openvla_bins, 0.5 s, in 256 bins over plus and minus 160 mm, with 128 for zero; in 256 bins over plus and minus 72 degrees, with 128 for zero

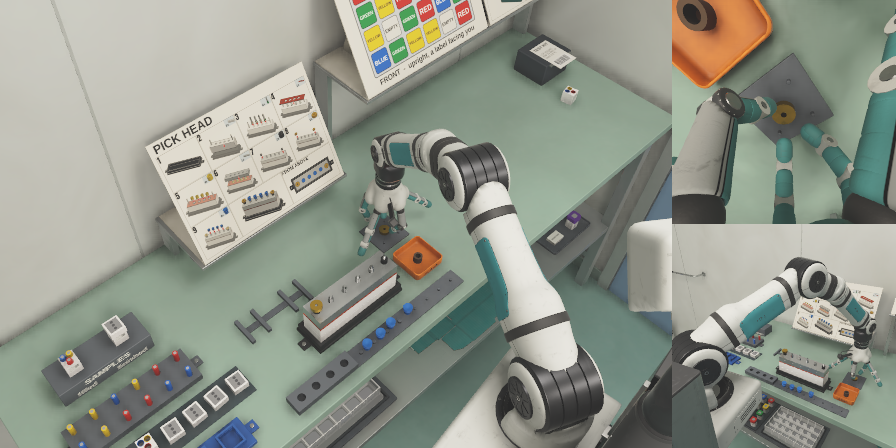R 121 -4 1760, 0 63 77, -66 -58 48, 36, tips 0 -26 146, 113 -37 129, 16 21 146, -15 21 146, -113 -37 129. Camera 1409, 0 -63 -78

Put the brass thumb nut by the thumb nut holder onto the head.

128 134 135 128 128 128 58 128 128 128 128 128 128 128 128 128 128 128 128 128 128 128
